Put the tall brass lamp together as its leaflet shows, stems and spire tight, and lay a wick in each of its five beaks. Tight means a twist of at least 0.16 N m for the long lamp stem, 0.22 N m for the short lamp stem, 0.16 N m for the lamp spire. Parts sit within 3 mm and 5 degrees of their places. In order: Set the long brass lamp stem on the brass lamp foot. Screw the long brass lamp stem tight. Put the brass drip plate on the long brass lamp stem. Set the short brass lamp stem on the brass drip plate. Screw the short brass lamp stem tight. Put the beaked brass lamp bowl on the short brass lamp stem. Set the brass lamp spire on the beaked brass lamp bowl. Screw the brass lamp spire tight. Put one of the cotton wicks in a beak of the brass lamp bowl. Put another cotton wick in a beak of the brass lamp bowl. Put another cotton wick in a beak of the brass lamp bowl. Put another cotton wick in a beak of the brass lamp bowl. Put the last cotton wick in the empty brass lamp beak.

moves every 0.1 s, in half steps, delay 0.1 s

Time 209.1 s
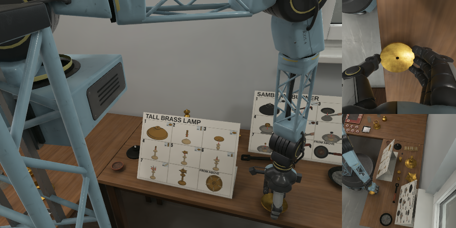C530 R580692409502600504532495595085t500442676i530541678m500550678r470540678e555511388

R509468520
R509462525
R511456534
R514450540
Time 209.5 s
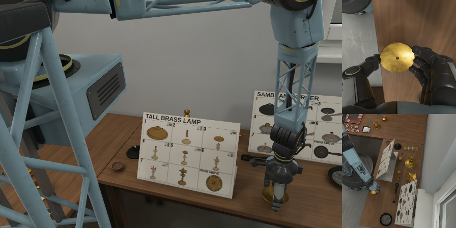C530 R582685414502600504532495595085t500442676i530541678m500550678r470540678e555506389

R516446544
R516446547501500499500
R517446548
R517446551
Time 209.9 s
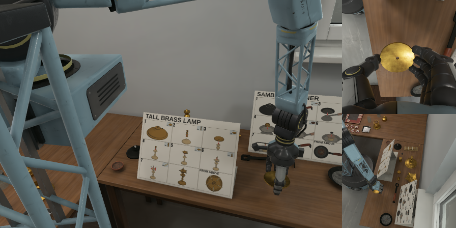C530 R585675423502600505532495595085t500442676i530541678m500550678r470540678e553498393

R516446552501500499500
R514448554
R513448549
R514448551
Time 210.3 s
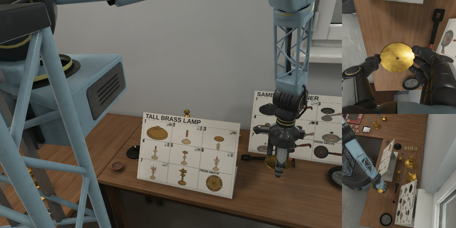C530 R589664435503600505532494595085t500442676i530541678m500550678r470540678e550490397

R513454552
R513458558501500499500
R512464562
R509468565
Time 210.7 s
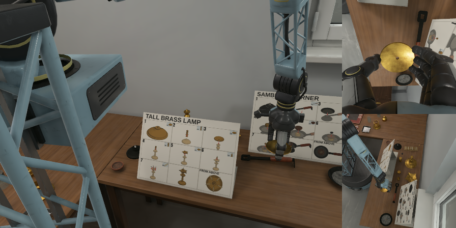C530 R592654446504600506532493595085t500442676i530541678m500550678r470540678e548485402

R506474568
R505480572
R503484574
R503486574
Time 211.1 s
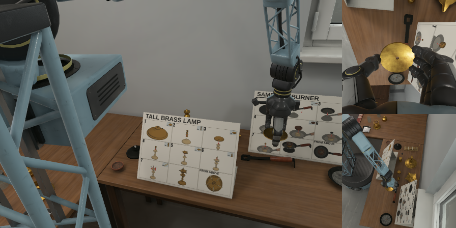C530 R593650461504600506532493595085t500442676i530541678m500550678r470540678e544485409

R502486572
R500486574501500499500
R496484569
R488486564
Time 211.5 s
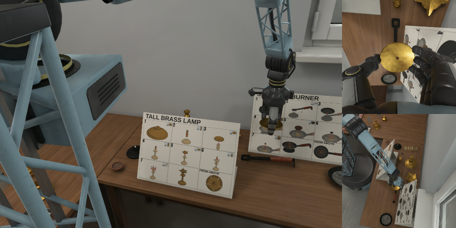C530 R593647476504600506532493594085t500442676i530541678m500550678r470540678e540489416

R479488555
R469492548
R458492540
R445492533
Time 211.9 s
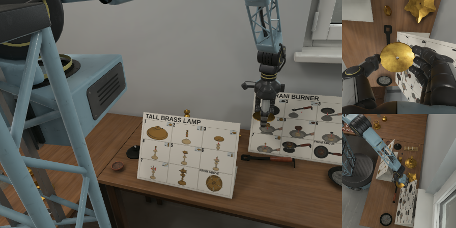C530 R588645488504600506532493595085t500442676i530541678m500550678r470540678e536490424

R436494527
R429496523
R427498523
R425498522
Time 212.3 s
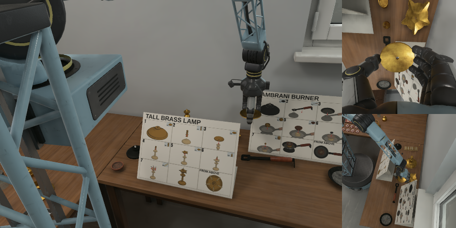C530 R575644493504600507532492594085t500442676i530541678m500550678r470540678e530485430

R425496522
R428494522
R431496522
R431498524
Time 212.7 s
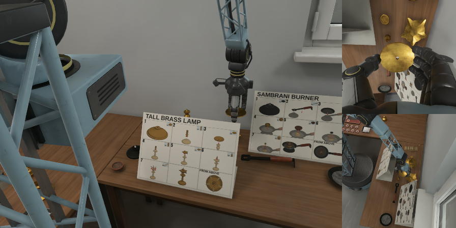C530 R559644498504600507532492594085t500442676i530541678m500550678r470540678e522480437

R432498529e469492526
R434500533499500501500
R437500536
R438498540
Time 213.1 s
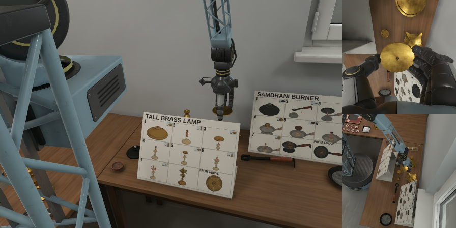C530 R545644504504600506532493594085t500442676i530541678m500550678r470540678e515478443

R439500544
R441500546
R442500547
R445500547
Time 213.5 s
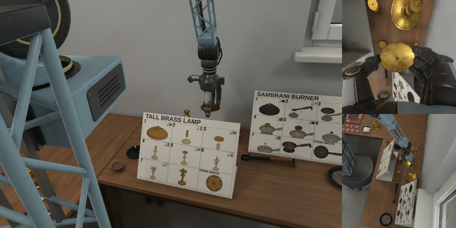C530 R532645514504600506532493594085t500442676i530541678m500550678r470540678e506479450

R442502547
R442502547
R441502548
R442502547
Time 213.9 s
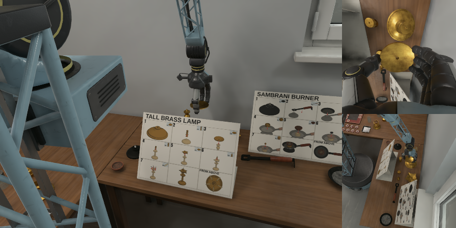C530 R520645524504600506532493594085t500442676i530541678m500550678r470540678e497481457

R448504544503500500500
R455508537
R463510528
R472510523
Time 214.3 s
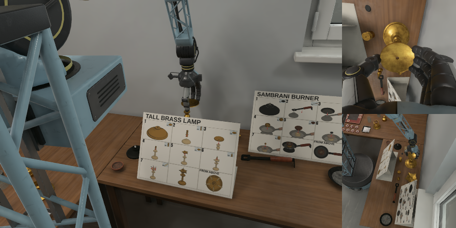C530 R510647533504600507532493594085t500442676i530541678m500550678r470540678e489484462

R482516513
R492520503
R499518499
R500508500
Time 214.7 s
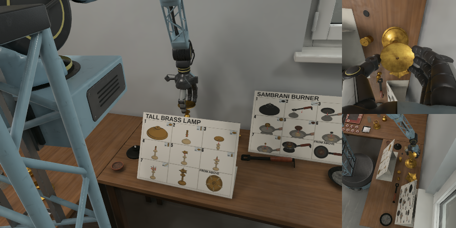C530 R506651535504600507532493594085t500442676i530541678m500550678r470540678e486488464

R500502500
hold
hold
R500500497
R499502496
